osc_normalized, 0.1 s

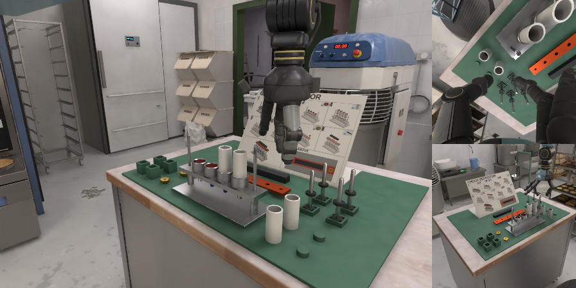R 537 -49 1096, 1 1 -100, 83 56 1, 44, tips 0 -35 176, 30 120 161, 0 33 178, -30 124 157. Camera -15 -260 1277, 78 56 -28, 58 -82 -2

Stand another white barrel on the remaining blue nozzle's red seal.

[0.000, -0.036, -0.125, 0.001, 0.002, 0.034, 0.41, 0.000, 0.000, 0.000, 0.000, -0.008, 0.008, 0.000, 0.000, 0.000, 0.000, 0.000, 0.000]
